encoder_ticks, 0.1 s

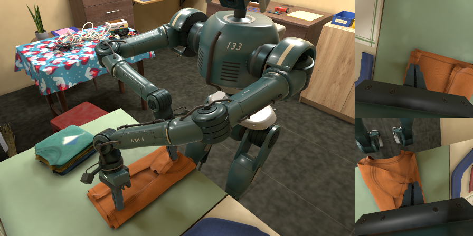R joints 83 23 -102 115 -104 62 -86, 340 24 89, 0 29 -96, -1 96 29, 3. L joints 82 -4 -108 50 75 -82 59, 576 44 52, 18 34 -92, 4 -94 -34, 2. Torso joints 393. Base. Camera 747 508 738, -52 -59 -61, -75 66 -1
2992,2309,886,3356,867,2757,1070,3,2982,2008,815,2613,2905,1113,2716,2,393,0,0,2048

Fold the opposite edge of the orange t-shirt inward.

2961,2384,872,3386,832,2701,1033,0,2964,1952,796,2546,2886,1099,2716,0,393,0,0,2048
